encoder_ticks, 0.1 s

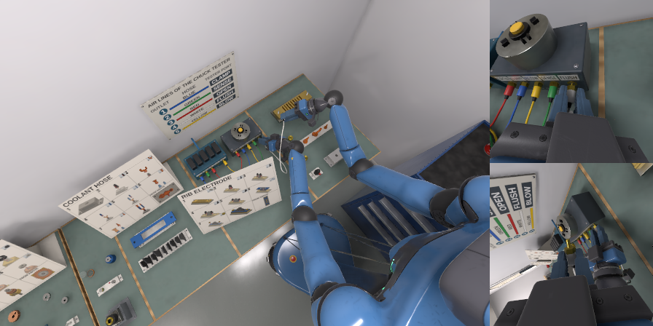R joints 7 33 90 48 -91 44, 689 -127 223, 44 69 -57, -36 -45 -82, 16. L joints -33 36 54 -48 -61 36, 716 -26 52, 76 28 -59, 2 -91 -41, 16. Torso joints 652. Base. Camera 316 291 1157, 30 -14 -94, -56 -83 -5
2131,2422,3068,2591,1017,2547,16,1672,2455,2660,1503,1353,2463,16,652,0,0,2048

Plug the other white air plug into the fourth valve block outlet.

2130,2425,3060,2591,1019,2545,0,1680,2477,2618,1500,1374,2472,0,652,0,0,2048
